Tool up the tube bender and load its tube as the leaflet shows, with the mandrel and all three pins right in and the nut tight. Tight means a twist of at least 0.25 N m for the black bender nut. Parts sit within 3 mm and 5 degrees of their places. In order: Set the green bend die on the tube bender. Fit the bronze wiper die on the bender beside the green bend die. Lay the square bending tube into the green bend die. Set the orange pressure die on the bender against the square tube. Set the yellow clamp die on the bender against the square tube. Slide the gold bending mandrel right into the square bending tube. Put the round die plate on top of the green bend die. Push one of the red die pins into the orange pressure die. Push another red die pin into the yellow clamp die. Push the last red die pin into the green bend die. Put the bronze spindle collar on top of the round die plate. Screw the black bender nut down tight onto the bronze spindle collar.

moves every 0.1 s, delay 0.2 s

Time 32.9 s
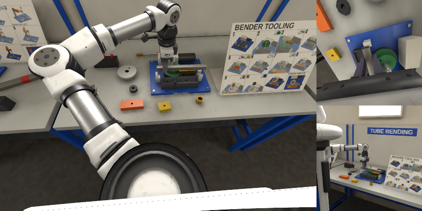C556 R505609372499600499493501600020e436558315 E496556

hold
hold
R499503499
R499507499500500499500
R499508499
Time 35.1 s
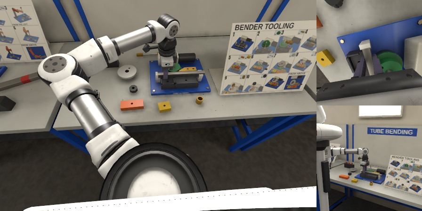C556 R506620372501600499493501600020e435564316 E496556

hold
hold
hold
hold
R500493499
R500480499
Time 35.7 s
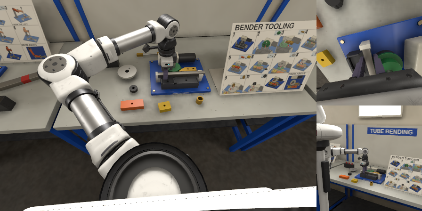C556 R506620372501600499493501600026e435564316 E496556

R495470495500504500500
R487469487500512500500
R477478478500523500540
R471492472500535500540
R466504467500542500540
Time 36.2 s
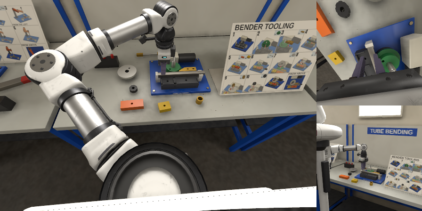C556 R502608368501600500505500600026e433560313 E496556

R463509463499544501540
R461510462499545501540e470508455
R461512461499545501540e472504450
R461513462499545500533e475511449
R462513463499545500500e478517448
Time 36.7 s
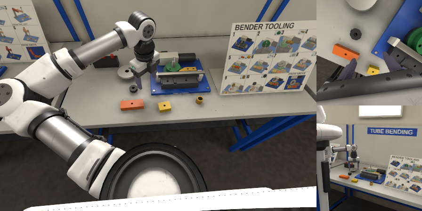C556 R483610350500600500573500568084e418564293 E496556

R470515470500537501500e484506453
R481519480500522501500e491499467
R490517490499510501500e496500484
R496509497499503500500
hold
